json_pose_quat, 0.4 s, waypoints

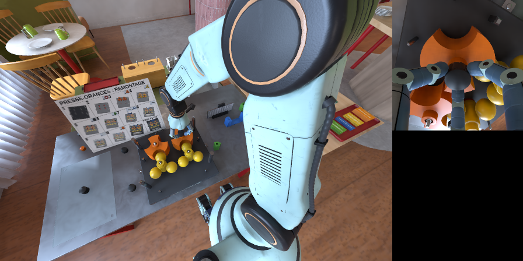R 379 122 934, 0 0 -100, -100 6 0, 28, tips 0 -22 146, 19 11 145, -19 11 145. Base. Camera 38 183 1489, 49 -21 -85, -38 -92 0
{"arm": {"position": [0.379, 0.122, 0.934], "rotation": [0.000, -0.685, 0.728, 0.000], "gripper": 0.028, "thumb": [0.000, -0.022, 0.146], "index": [0.019, 0.011, 0.145], "middle": [-0.019, 0.011, 0.145]}, "base": [0.000, 0.000, 0.000]}

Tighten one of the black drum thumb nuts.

{"arm": {"position": [0.379, 0.122, 0.933], "rotation": [0.001, -0.521, 0.854, 0.000], "gripper": 0.013, "thumb": [0.000, -0.012, 0.142], "index": [0.009, 0.005, 0.140], "middle": [-0.008, 0.004, 0.140]}}
